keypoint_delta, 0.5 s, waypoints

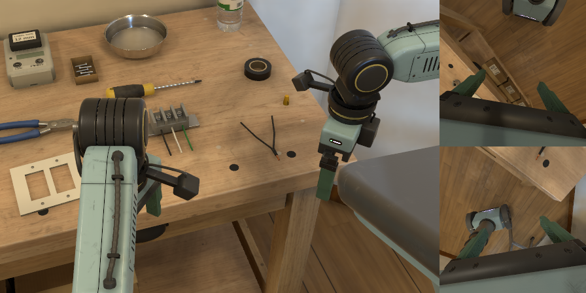R 201 677 635, 0 100 0, 45 0 89, 110. L -110 655 476, 0 100 0, -45 0 -89, 110. Camera 813, 1 71 71, 100 -2 0

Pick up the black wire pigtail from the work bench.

R495506514513501537485501461 L501505501528509561489488490
